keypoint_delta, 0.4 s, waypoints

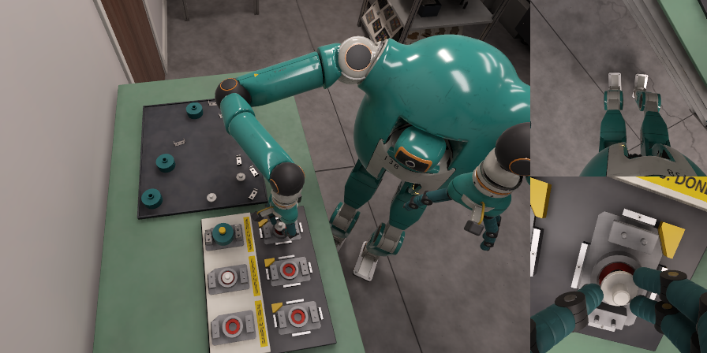R 48 853 382, -1 100 0, -49 -1 87, 20, tips 0 -20 145, 12 19 147, -12 16 147. L 356 609 279, 0 100 0, -87 0 49, 126, tips 0 75 145, 12 -74 147, -12 -74 147. Base. Camera 916, 0 85 53, 100 -1 0

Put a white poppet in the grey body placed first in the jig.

R503504502493499512508500487t500504499i500497499m500498500 L500500500 B500500500
